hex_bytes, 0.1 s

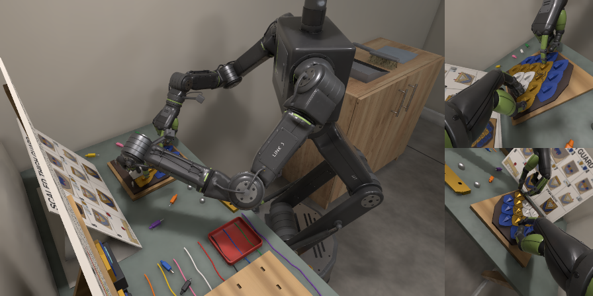R -205 716 933, -1 100 -2, -57 -2 -82, 0, tips 33 78 94, 29 111 121, 5 40 64, -10 37 59, -22 38 55. L -264 688 743, 6 99 12, 61 6 -79, 17, tips 15 -31 125, 24 -63 126, 6 -63 126, -10 -40 66, -22 -39 60. Base. Camera 753, -1 63 78, 100 2 0

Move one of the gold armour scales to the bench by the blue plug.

8047FD807800800800FFF8008008008008008008008008008008008008008008007EE80183F7F37FA7FFD10800800800800800800800800800800800800800800800800800800
